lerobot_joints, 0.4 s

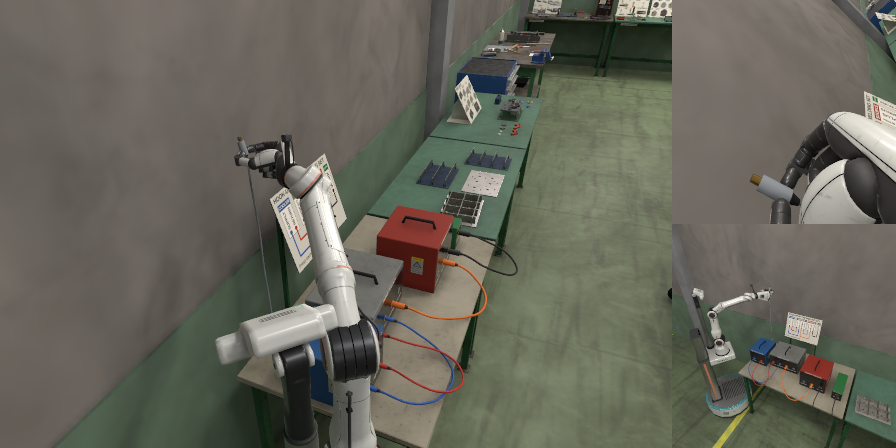R joints 17 -6 80 40 35 35, 712 -34 800, 73 68 -6, 67 -74 -5, 4, tips 26 48 154, 26 82 156, 9 64 89, -14 61 79, -31 60 72. Torso joints 559. Base. Camera -497 316 1318, 75 -40 -52, -48 -88 -3
{"j1.pos": 16.5, "j2.pos": -5.8, "j3.pos": 80.0, "j4.pos": 40.2, "j5.pos": 34.5, "j6.pos": 34.7, "grip.pos": 3, "thumb_x.pos": 25.7, "thumb_y.pos": 48.1, "thumb_z.pos": 153.6, "index_x.pos": 25.8, "index_y.pos": 82.0, "index_z.pos": 155.8, "middle_x.pos": 9.2, "middle_y.pos": 63.9, "middle_z.pos": 88.6, "ring_x.pos": -14.1, "ring_y.pos": 60.8, "ring_z.pos": 78.9, "little_x.pos": -31.2, "little_y.pos": 59.9, "little_z.pos": 71.9, "t1.pos": 559.0, "forward.pos": 0.0, "left.pos": 0.0, "turn_left.pos": 0.0}

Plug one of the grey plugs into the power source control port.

{"j1.pos": 9.9, "j2.pos": -6.1, "j3.pos": 73.0, "j4.pos": 3.2, "j5.pos": 27.0, "j6.pos": 75.9, "grip.pos": 0, "thumb_x.pos": 28.6, "thumb_y.pos": 66.7, "thumb_z.pos": 145.3, "index_x.pos": 29.9, "index_y.pos": 63.1, "index_z.pos": 144.2, "middle_x.pos": 9.2, "middle_y.pos": 63.8, "middle_z.pos": 88.6, "ring_x.pos": -14.3, "ring_y.pos": 60.8, "ring_z.pos": 78.9, "little_x.pos": -30.3, "little_y.pos": 59.2, "little_z.pos": 72.3, "t1.pos": 559.0, "forward.pos": 0.1, "left.pos": 0.0, "turn_left.pos": 0.0}
